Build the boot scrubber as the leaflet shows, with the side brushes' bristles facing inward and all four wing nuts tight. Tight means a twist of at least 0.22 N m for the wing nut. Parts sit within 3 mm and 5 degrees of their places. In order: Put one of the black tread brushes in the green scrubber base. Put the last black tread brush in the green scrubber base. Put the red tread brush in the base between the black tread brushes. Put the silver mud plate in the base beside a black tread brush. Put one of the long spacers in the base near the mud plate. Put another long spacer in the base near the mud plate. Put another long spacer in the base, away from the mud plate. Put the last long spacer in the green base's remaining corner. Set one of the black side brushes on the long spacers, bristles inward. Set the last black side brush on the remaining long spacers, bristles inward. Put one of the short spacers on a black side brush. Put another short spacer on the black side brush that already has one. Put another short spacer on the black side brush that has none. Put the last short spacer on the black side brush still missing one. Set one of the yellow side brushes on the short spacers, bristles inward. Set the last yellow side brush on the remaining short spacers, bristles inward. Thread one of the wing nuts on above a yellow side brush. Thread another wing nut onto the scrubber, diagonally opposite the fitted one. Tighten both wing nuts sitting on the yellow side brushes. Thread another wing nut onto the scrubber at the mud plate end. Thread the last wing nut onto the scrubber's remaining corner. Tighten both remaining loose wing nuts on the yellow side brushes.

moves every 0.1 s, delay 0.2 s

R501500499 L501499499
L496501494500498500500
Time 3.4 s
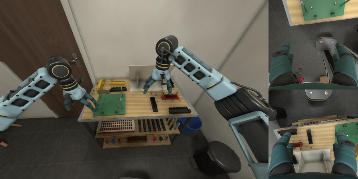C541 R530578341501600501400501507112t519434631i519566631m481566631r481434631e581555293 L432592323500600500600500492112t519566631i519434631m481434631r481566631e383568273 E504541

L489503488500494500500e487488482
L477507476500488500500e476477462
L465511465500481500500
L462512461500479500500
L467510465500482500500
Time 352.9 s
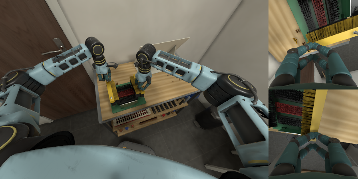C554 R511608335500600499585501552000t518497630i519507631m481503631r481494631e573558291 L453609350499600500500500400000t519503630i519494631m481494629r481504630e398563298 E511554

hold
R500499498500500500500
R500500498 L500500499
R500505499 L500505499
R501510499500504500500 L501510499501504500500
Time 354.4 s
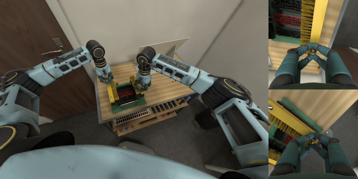C554 R511611335498600500579501439000t518497630i519507631m481503631r481494631e573563290 L453612350500600501406501465000t519503630i519494631m481494629r481504630e397563298 E511554

R500500498500585500500 L501499499500585501500
R500500498500585500500 L501499498500585500500
R500499499500585500500 L501500498500585500500
R500499499499585500500e492513498 L501500498500585500500
R501499499499585500500 L500500498500585500500
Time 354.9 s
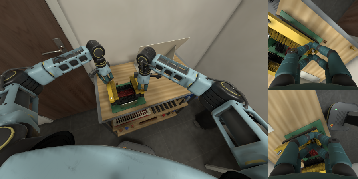C554 R511611336499600502479501402000t518497630i519507631m481504631r481494630e572566289 L453612350500600500428500569000t519503630i519494631m481494629r481504630e397561298 E511554

R501499499500577500500 L500499498501577501500
R501497499500536500500 L500496499501535500500e500495501
R501493499500487500500 L500493499501487500500
R501490499500447500500 L500490499500447500500
R501488499500427500500 L501488498500427500500
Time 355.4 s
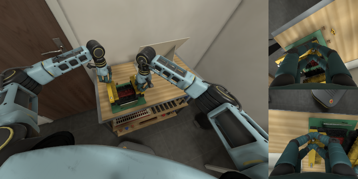C554 R511611336501600501406501465000t518497630i519507631m481504631r481494630e570570288 L453612350500600500520500598000t519503630i519494631m481494629r481504630e397561298 E511554

R501490498500419500500 L501489499500419500500
R501492499500417500500 L501492499500416500500
R501495498500415500500 L501495499500415500500e502500502
R501497499500415500500 L501497498500415500500
R501499499500415500500 L501498498500415500500
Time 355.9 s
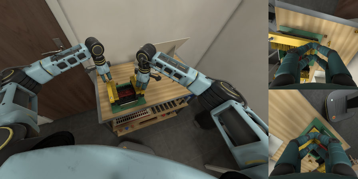C554 R511608336500600501463501407000t518497630i519507631m481503631r481494631e572565290 L453608350500600500440500580000t519503630i519494631m481494629r481504630e397560298 E511554

R500499499500415501500 L501499498500415500500
R500499499500415501500 L501499499500415500500
R501499498500415501500 L501499499500415499500
R501499498501415500500 L501499499500415499500e502503501
R501500498501415500500 L500500499500416500500
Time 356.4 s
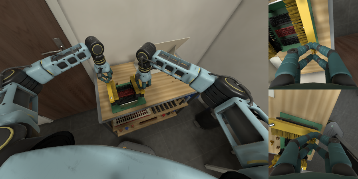C554 R510607335499600500568501426000t518497630i519507631m481503631r481494631e573561290 L453608350500600500402500481000t519503630i519494631m481494629r481504630e397561299 E511554

R501502499501415500500 L500502499500416500500
R501504499500419500500e500499500 L500503499500419500500
R501504499500440500500 L500503498500440500500
L501502498501464500500
hold
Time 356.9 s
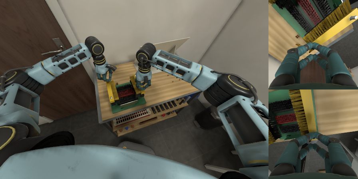C554 R511608335500600499596501528000t518497630i519507631m481503631r481494631e573558291 L453608350500600500473500404000t519503630i519494631m481494629r481504630e397562299 E511554

hold
R501499499500498501500 L500499499500498500500
hold
hold
R501499499500500500500
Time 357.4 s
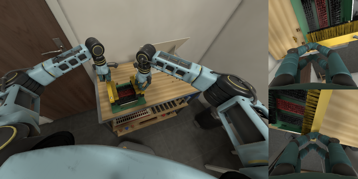C554 R511609335500600499583501556000t518497630i519507631m481503631r481494631e574559291 L453609349500600501504501400000t519503630i519494631m481494629r481504630e397563298 E511554

R501501499 L501500499
R501506499 L501505499
R500511498500503500500 L502510499500503500500
R500511498500520500500 L502510499500520500500
R501507499500540500500 L502506499500539500500e500497501
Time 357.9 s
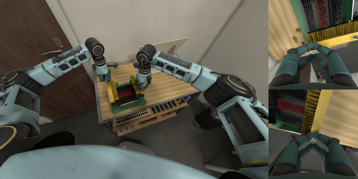C554 R511609335500600499583501556000t518497630i519507631m481503631r481494631e574559291 L453610350500600500505500400000t519503630i519494631m481494629r481504630e397563298 E511554

R501503499500556500500 L501502498500555500500
R501501499500565500500 L500500498500562500500
R501500499500568500500 L501500499500565500500
R501500499500569500500 L501500499500566500500
R501500498500569500500 L501500499500567500500
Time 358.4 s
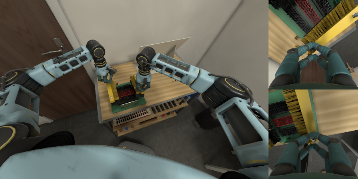C554 R511612335499600499600501502000t518497630i519507631m481504631r481494630e574561290 L453612350500600500451500413000t519503630i519494631m481494629r481504630e397563298 E511554

R501500498500569500500 L501500499500567500500
R502500498500569500500 L502500499500567500500
R501500498500569500500e496509499 L502500499500567500500
R501500498500569500500 L502500499500567500500
R501500498500569500500 L502500499500567500500
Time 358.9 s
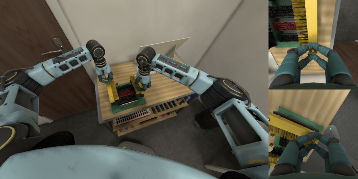C554 R511612335498600500563501423000t518497630i519507631m481503631r481494631e573563290 L453612350500600500402500482000t519503630i519494631m481495629r481504630e397562298 E511554

R501499498500569500500 L502500499501567500500e501495502
R501499498500569500500 L502500499501568500500
R501499498500570500500 L502500499501568500500
R500500498500570500500 L502499499500568501500
R500500498500570500500e494511498 L501499498500567501500
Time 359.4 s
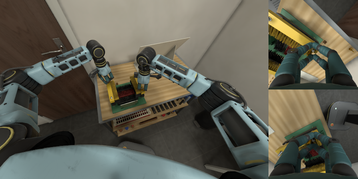C554 R511612336499600501478501402000t518497630i519506631m481504631r481494630e572567289 L453612350501600500423500564000t519503630i519494631m481495629r481505630e397561298 E511554

R501500498500567500500 L501499498500565501500
R501500498500556500500 L501500498500555500500
R501500498500543500500 L500500499500542500500
R501499498500485500500r500528481 L500499499500485500500
hold
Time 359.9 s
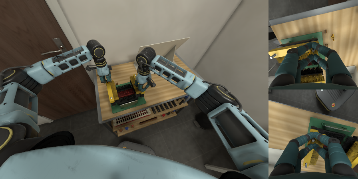C554 R511612336501600501413501451000t518497630i519506631m481504631r481494630e571570288 L454612350500600500494500600000t520502630i519493632m481497629r481506630e397560298 E511554

hold
hold
hold
R501500499500517500500
R501500499500536500500
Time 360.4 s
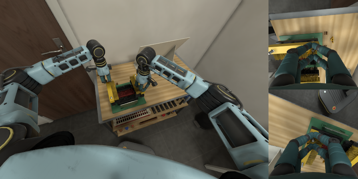C554 R511612335500600501423501436000t518497630i519506631m481504631r481494630e571569289 L453612350500600500476500597000t519502630i519492632m481496629r481506630e397561299 E511554

R500500499500551500500
R500499499500558500500
R501499499500561500500
R501499499500493500500i500471480
Rm500470479
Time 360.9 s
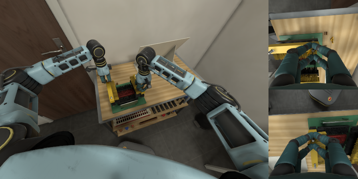C554 R512612335501600501402501480000t518496630i519506631m481504631r481495630e570571288 L453612350500600500476500597000t519502630i519492632m481496629r481506630e397561298 E511554

hold
hold
hold
R501497498500492500500t500519489m500471480r500527482 L500496499500493500500t500482489i500532479m500523484
R501491499500485500500t500512493i500479487m500480487r500519488 L500491499500486500500t500490493i500523486m500516490r500481488
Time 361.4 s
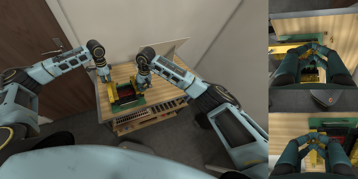C554 R512612336501600501405501467000t518497630i519506631m481504631r481495630e570570288 L453612350500600500476500597000t519502630i519492632m481496629r481506630e397561298 E511554

R502476499500480500500t500497499i500497496m500498496r500502497e503481505 L501478499500479500500t500504498i500505495m500499498r500498497
R506463497500478500500t500487501i500510500m500512500r500489501e510468506 L500467498500474500500t500514501i500491499m500488502r500511501
R524459487501479500500t500486501i500511501m500513501r500488501e532458501 L496462493500462500500t500513501i500488500m500487502r500512501
R545464475500481500500i500511501e554465489 L491464488500449500500
R566476464500482500500e573471475 L487473483500438500500i500494501r500506501
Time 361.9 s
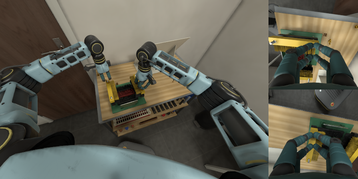C554 R512604335501600501414502449004t518490630i519509630m481509630r481490630e572566289 L453605350500600500455500589003t519511630i519491630m481491629r481510630e397560299 E511554

R580485457499482500500i500503500m500503500e580479462 L485482480500432500500
R585491455499482500500 L484489479500430500500t500501500
R586493454498482500500 L484493479499428500500
R586494454498481500500 L483495480499428500500
R586495453498481500500 L483496480499428500500
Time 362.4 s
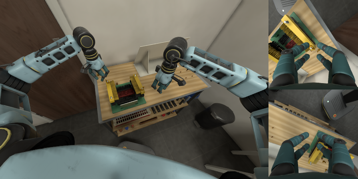C554 R537596323500600503429502430020t518482631i519518631m481518631r481482631e597555281 L448597344501600501404500528019t519518631i519482631m481482631r481518631e392556295 E511554

R586495452498481499500 L482497480499428500500
R586494451499481499500 L482496480500428500500e485491480
R586493451499481499500 L482496480500428500500
R585493452499482499500 L483496480500428500500
R578494456499483499500 L483496481499428500500
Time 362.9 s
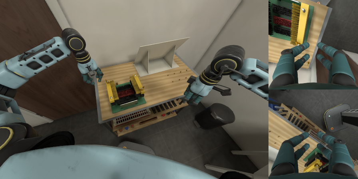C554 R569594306499600503449502414020t518482631i519518631m481518631r481482631e620553253 L441595337500600501421501438020t519518631i519482631m481482631r481518631e385555287 E511554

R568496461499485499500 L483496481499428500500
R551497471499489499500 L483496481499428500500
R536498479499492498500 L483496481500428500500
R520498488 L483496481500428500500
R510499493 L483497481500429500500
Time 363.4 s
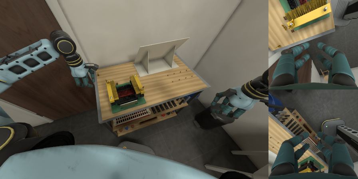C554 R596593292498600502467502406020t518482631i519518631m481518631r481482631e626548222 L434594330500600500505500400020t519518631i519482631m481482631r481518631e380552279 E511554

L484497482500435500500
L486497485500443500500
L489498488500457500500
L492499492500470500500
L496499494500482500500
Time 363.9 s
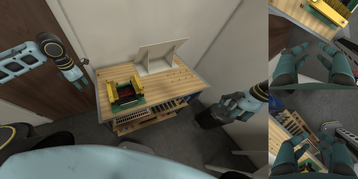C554 R599592290500600501470501405020t518482631i519518631m481518631r481482631e625547217 L429593324500600500579501439020t519518631i519482631m481482631r481518631e376548270 E511554

L498499497
hold
L499500499
hold
hold
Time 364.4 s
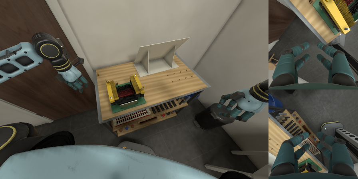C554 R599592290500600501470501405020t518482631i519518631m481518631r481482631e625547217 L427593322499600500590501457020t519518631i519482631m481482631r481518631e375547267 E511554

hold
hold
hold
R499500500 L499500499
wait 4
B502500495
B509499482
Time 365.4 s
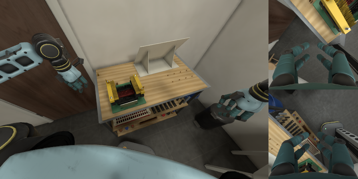C554 R599593290500600501470501405020t518482631i519518631m481518631r481482631e626547218 L427593322499600500590501457020t519518631i519482631m481482631r481518631e375547266 E511554

B518498464
B526497448
B530496439
B530496439
B526496447
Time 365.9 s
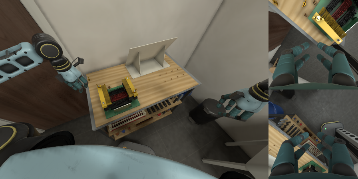C554 R599592290500600502470501405020t518482631i519518631m481518631r481482631e626548220 L427593322500600500590501457020t519518631i519482631m481482631r481518631e374547263 E511554

B519497461
B510499480
hold
hold
hold
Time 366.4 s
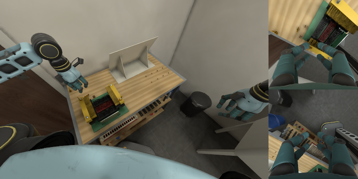C555 R599593289499600501470501405020t518482631i519518631m481518631r481482631e625547216 L427593321499600500590501457020t519518631i519482631m481482631r481518631e374546265 E511554

hold
hold
hold
hold
hold
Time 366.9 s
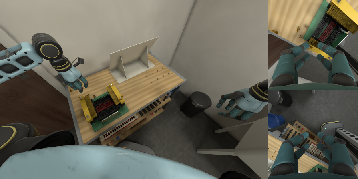C554 R599593290500600501470501405020t518482631i519518631m481518631r481482631e625547218 L427593322499600500590501457020t519518631i519482631m481482631r481518631e375547266 E511554

hold
hold
L491505504500496500500
L480512509500490500500
L462523519500482500500
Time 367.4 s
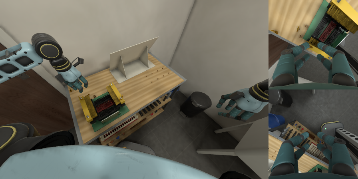C554 R599593290500600501470501405020t518482631i519518631m481518631r481482631e626547218 L427593322499600500590501457020t519518631i519482631m481482631r481518631e375547266 E511554

L446533527500474500500
L435540533500469500500
L429544536501466500500
L427546537501465501500
L425546537501464501500
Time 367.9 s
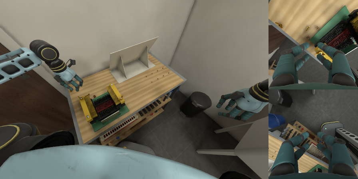C554 R599593290500600501470501405020t518482631i519518631m481518631r481482631e626547218 L411603331501600499599499483020t519518631i519482631m481482631r481518631e375546264 E511554

L425547537501464502500
L426546536501465502500
L434544531501469502500
L445539525502474502500
L463531516502483502500
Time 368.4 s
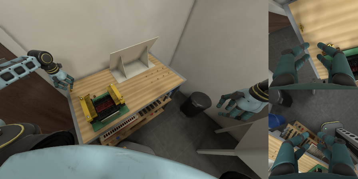C554 R599592290500600502470501405020t518482631i519518631m481518631r481482631e626547218 L383621346501600498596499529020t519518631i519482631m481482631r481518631e376551270 E511554

L479522509
L491513504
L497506501501498501500
hold
hold
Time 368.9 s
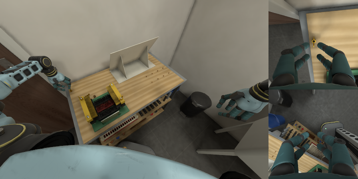C554 R599592290500600501470501405020t518482631i519518631m481518631r481482631e626547217 L371631351500600499588500547020t519518631i519482631m481482631r481518631e380557278 E511554

hold
hold
L500505501
L500511503
L500519505500501500500
L500523505
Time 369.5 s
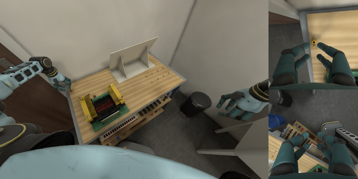C554 R599592290500600501470501405020t518482631i519518631m481518631r481482631e626547218 L371633352500600500588500547020t519518631i519482631m481482631r481518631e380558278 E511554

L499523504
L499521502
L500516500
L500511499
L501507499
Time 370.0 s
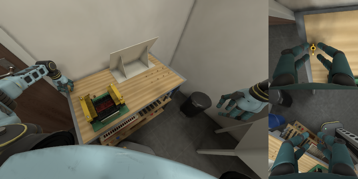C554 R599592290500600501470501405020t518482631i519518631m481518631r481482631e626547217 L371641354500600499588500547020t519518631i519482631m481482631r481518631e383562281 E511554

hold
hold
hold
hold
Lt500496500i500505500m500505500r500495500
hold
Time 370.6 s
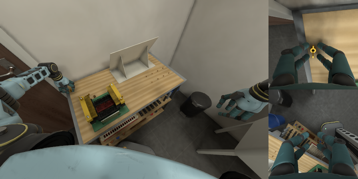C554 R599592290500600501470501405020t518482631i519518631m481518631r481482631e626547218 L371643354500600500588500547020t519518631i519482631m481482631r481518631e384563282 E511554

Lt500496500r500495500
Lt500496500i500505500m500505500r500495500
Lt500496500i500505500m500505500r500495500
Lt500496500m500505500r500495500
Lt500496500i500505500m500505500r500495500
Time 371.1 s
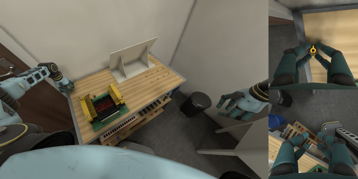C554 R599592290500600501470501405020t518482631i519518631m481518631r481482631e626547218 L371643354500600500588500547009t519513631i519488631m481488631r481512631e384563282 E511554

Lt500496500i500505500m500505500r500495500
Lt500495500i500502500m500500499r500499500
Lt500498499i500504498m500505498r500495498
Lt500494497i500511495m500511495r500489495
Lt500491495i500517491m500517492r500483491
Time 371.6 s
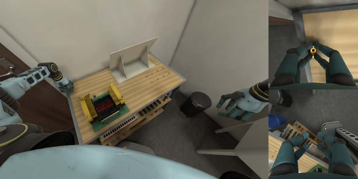C554 R599592290500600501470501405020t518482631i519518631m481518631r481482631e626547218 L371643354500600500588500547001t519508632i519491632m481491631r481509632e384563282 E511554

hold
hold
L501493499
L501484498
L512471493500502500500
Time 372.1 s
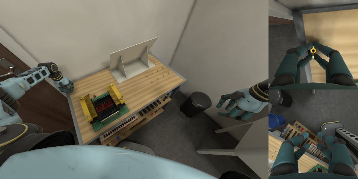C554 R599592290500600501470501405020t518482631i519518631m481518631r481482631e626547218 L371643354500600500588500547000t519508631i519493631m481492631r481507631e384563282 E511554

L530458484500505500500
L549449474500507500500
L562444465500509500500
L569443460500511499500
L571444457499511499500
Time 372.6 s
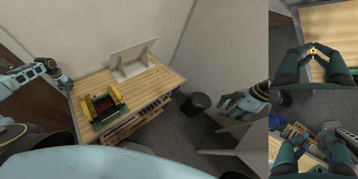C554 R599592290500600501470501405020t518482631i519518631m481518631r481482631e626547217 L380631349499600501591500542000t519508630i519493631m481492631r481507631e379557276 E511554

L572444456499512499500
L573444456498511499500
L572444458498511499500
L570446460498511499500
L561453466499510499500
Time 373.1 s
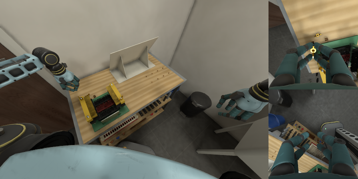C554 R599593290500600501470501405020t518482631i519518631m481518631r481482631e626547218 L407609334499600501596500529000t519508630i519493631m481492631r481507631e375546265 E511554

L547463473499508500500
L531475482
L517486490499503499500
hold
hold
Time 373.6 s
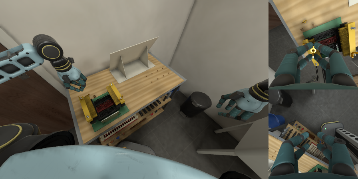C554 R599593290500600501470501405020t518482631i519518631m481518631r481482631e625547218 L426594323499600501598501518000t519508630i519493631m481492631r481507631e375546266 E511554

L501499498
hold
hold
B500500502
B500500509
B500500518
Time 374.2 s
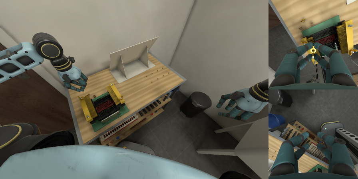C554 R599593290500600501470501405020t518482631i519518631m481518631r481482631e626547218 L428593323500600500598500517000t519508630i519493631m481492631r481507631e375547267 E511554

B500500528
B500500538
B500500547
B500500555
B500500562
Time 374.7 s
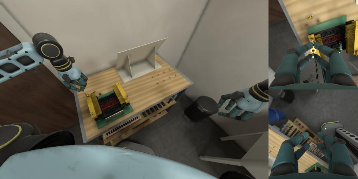C554 R599593290500600501470501405020t518482631i519518631m481518631r481482631e625547215 L428593323500600500598500518000t519508630i519493631m481492631r481507631e376547269 E511554

B500501569
B500501574
B499500579
B499500582
B500500584
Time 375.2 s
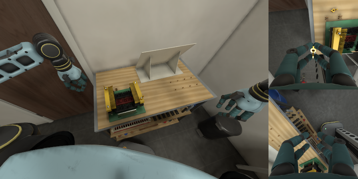C554 R599593290500600501470501405020t518482631i519518631m481518631r481482631e625547214 L428593323500600500598500518000t519508630i519493631m481492631r481507631e377546270 E511554

B500500584
B500500584
B500501583
B500501580
B499500576
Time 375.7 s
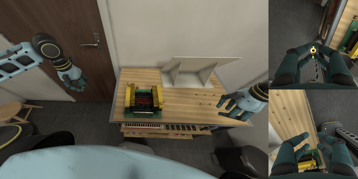C554 R599593290500600501470501405020t518482631i519518631m481518631r481482631e625547214 L428593323500600500598500518000t519508630i519493631m481492631r481507631e377546271 E511554

B499500570
B500500564
B500500557
B500500550
B500500541
